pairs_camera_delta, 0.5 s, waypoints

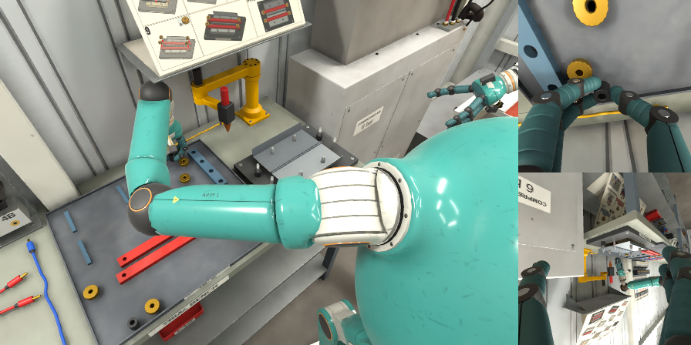R 525 -182 883, -83 36 42, -2 74 -67, 126, tips 0 -75 146, 12 74 147, -12 74 147. L -260 -50 909, -9 55 83, -91 30 -29, 10, tips 0 14 145, 12 -12 146, -12 -15 147. Base. Camera 683, 0 -67 -74

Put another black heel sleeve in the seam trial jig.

R: position x=+0 y=+0 z=+0 rotation rx=-0.1 ry=+0.0 rz=-0.1 thumb thumb_x=+0 thumb_y=+0 thumb_z=+0 index index_x=+0 index_y=+0 index_z=+0 middle middle_x=+0 middle_y=+0 middle_z=+0 | L: position x=+26 y=+26 z=-33 rotation rx=+0.0 ry=+0.5 rz=+0.5 grip=-10 thumb thumb_x=+0 thumb_y=-10 thumb_z=-4 index index_x=+0 index_y=+7 index_z=-3 middle middle_x=+0 middle_y=+9 middle_z=-3
